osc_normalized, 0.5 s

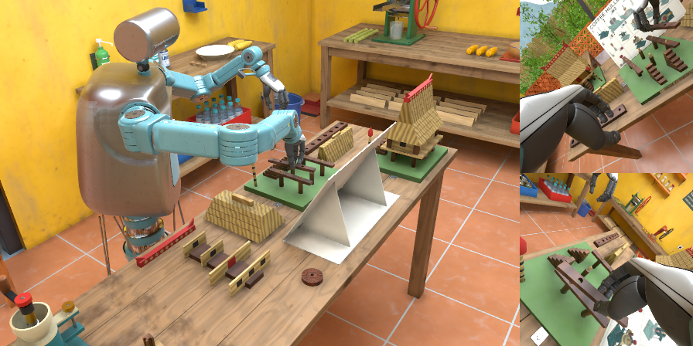R 544 -91 892, -1 0 -100, 60 80 -1, 13, tips 15 31 124, 24 59 126, 6 59 125. L 548 294 937, 0 1 -100, -79 61 0, 27, tips 16 -26 124, 24 -68 126, 6 -68 125. Base. Camera 271 -1427 1641, 10 86 -50, 99 -14 -5

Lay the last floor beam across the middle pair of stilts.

[0.248, 0.306, -0.172, -0.003, 0.005, -0.222, 1.00, 0.000, 0.000, 0.000, 0.000, 0.000, 0.000, 0.000, 0.000, 0.000, 0.000, 0.000, 0.000, 0.000, 0.000, 0.000, 0.43, 0.000, 0.000, 0.000, 0.000, 0.000, 0.000, 0.000, 0.000, 0.000, 0.000, 0.000, 0.000]
